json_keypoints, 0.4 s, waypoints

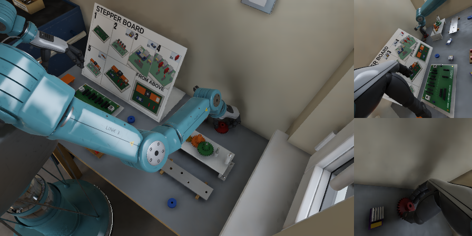R 448 -597 23, 0 0 -100, 52 -85 0, 35, tips 15 22 125, 21 72 126, 4 71 125. L 367 -15 180, 0 0 -100, -59 80 0, 96, tips 15 12 123, 21 -106 124, 4 -106 125. Base. Camera -119 -539 786, 57 12 -81, 31 -95 7
{"right": {"points": [447.4, -597.1, 143.0, 433.6, -574.0, 22.9, 462.1, -620.4, 23.1], "thumb": [15.3, 21.9, 124.6], "index": [21.2, 71.5, 125.7], "middle": [4.5, 71.3, 125.1]}, "left": {"points": [366.6, -14.7, 299.7, 332.3, 31.9, 179.6, 401.2, -61.5, 179.8], "thumb": [15.2, 12.0, 123.1], "index": [21.2, -105.6, 124.2], "middle": [4.1, -106.2, 125.3]}, "base": [0.0, 0.0, 0.000]}

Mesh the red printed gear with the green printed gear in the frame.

{"right": {"points": [447.4, -595.0, 143.9, 437.1, -577.5, 23.9, 458.7, -612.7, 24.0], "thumb": [15.3, 27.9, 124.6], "index": [21.2, 62.6, 125.8], "middle": [4.5, 65.2, 125.1]}}
